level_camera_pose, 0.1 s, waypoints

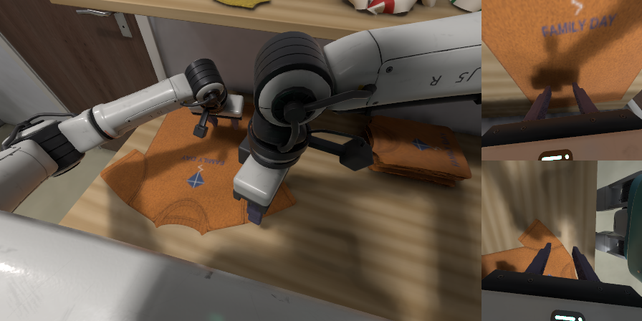R 42 364 160, 0 100 0, -50 0 -86, 55. L -48 459 470, 8 88 46, -99 0 17, 55. Base. Head 14 54. Camera 1289, 0 81 58, 100 0 0
R511591290500600500450500414055 L488615368508588546401500517055 B500500500 E500500

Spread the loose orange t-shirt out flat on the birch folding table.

R509593290500600500442500418055 L490615370507589546401500516055 E499500
